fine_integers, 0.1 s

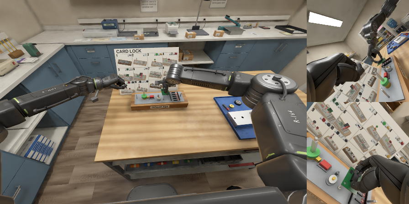R 613 -121 110, 0 0 -100, 100 0 0, 18, tips 12 24 104, 20 54 105, 6 55 105, -9 36 47, -18 35 43. L 596 107 171, 29 -62 -73, -24 69 -68, 0, tips 29 -54 85, 17 -35 54, 4 -34 54, -8 -32 49, -19 -32 46. Base. Head -5 48. Camera 133 -6 546, 66 -6 -75, -9 -100 0
61321,-12098,11012,22166,22243,26,1760,1212,2441,10434,2036,5430,10505,565,5491,10522,-855,3572,4670,-1799,3513,4254,59644,10725,17062,-5007,27133,-10538,0,2935,-5449,8548,1685,-3474,5356,442,-3399,5367,-822,-3178,4917,-1871,-3169,4600,0,0,0,-859,8377

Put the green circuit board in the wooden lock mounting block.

61434,-12774,9836,22205,22125,-90,286,1339,3528,10193,1928,4935,10386,551,4947,10357,-876,3550,4678,-1761,3513,4257,59638,10701,17065,-5006,27135,-10532,0,2895,-5520,8541,1689,-3472,5344,442,-3401,5360,-837,-3197,4969,-1827,-3116,4592,7,16,1,-861,8377
